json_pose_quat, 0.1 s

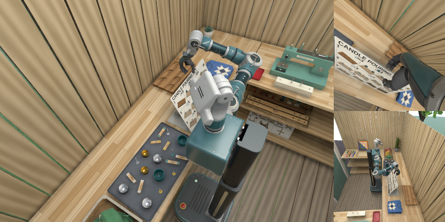R 365 -420 321, -37 0 -93, 93 -2 -37, 36, tips 15 21 124, 24 72 126, 6 73 125, -10 40 67, -21 39 60. Base. Camera -61 449 1187, 36 -49 -79, -86 -51 -6
{"arm": {"position": [0.365, -0.420, 0.321], "rotation": [0.134, -0.701, -0.688, 0.134], "gripper": 0.036, "thumb": [0.015, 0.021, 0.124], "index": [0.024, 0.072, 0.126], "middle": [0.006, 0.073, 0.125], "ring": [-0.010, 0.040, 0.067], "little": [-0.021, 0.039, 0.060]}, "base": [0.000, 0.000, 0.000]}

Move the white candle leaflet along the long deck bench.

{"arm": {"position": [0.370, -0.421, 0.309], "ring": [-0.010, 0.040, 0.066]}}
